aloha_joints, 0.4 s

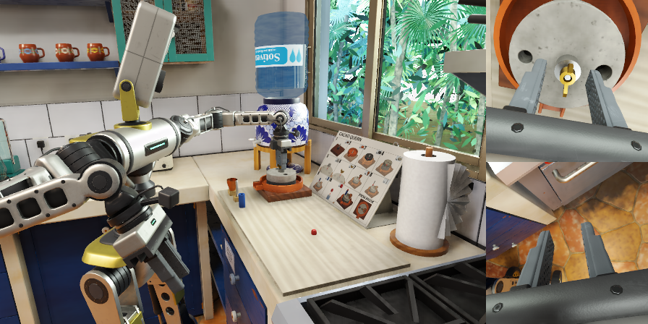R joints 132 104 -118 135 -97 77 19, 358 -352 196, 49 13 -87, 25 -97 0, 31. L joints 43 90 -42 85 -90 91 31, 356 564 137, 0 0 -100, 58 -81 0, 43. Torso joints 487. Base. Camera 622 -776 531, -30 92 -27, 95 30 -4
[0.757, 1.569, -0.740, 1.485, -1.571, 1.585, 0.536, 0.39, 2.296, 1.815, -2.053, 2.354, -1.695, 1.347, 0.326, 0.28, 0.487, 0.000, 0.000, 0.000]

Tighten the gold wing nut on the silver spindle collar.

[0.762, 1.569, -0.734, 1.489, -1.573, 1.596, 0.542, 0.00, 2.295, 1.818, -2.053, 2.354, -1.695, 1.348, 0.323, 0.28, 0.487, 0.000, 0.000, 0.000]
